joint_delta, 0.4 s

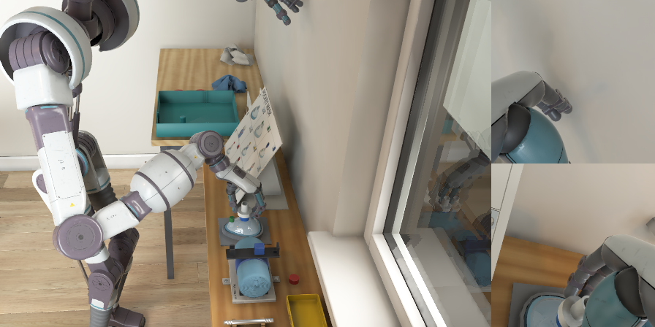R joints 29 33 -44 122 5 -90 61, 556 -102 88, 3 1 -100, 98 -18 3, 36, tips 18 29 153, 34 84 154, 10 87 154. L joints -25 147 53 129 -111 95 6, 624 169 636, 82 -6 -57, -11 -99 -4, 119, tips 21 13 152, 30 -130 154, 6 -130 154. Torso joints 559. Camera 773 -1442 1131, -14 83 -54, 98 19 4

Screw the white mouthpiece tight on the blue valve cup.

R498479497494459456532485t507519496i499494499m499489497 L500500500499500500500500
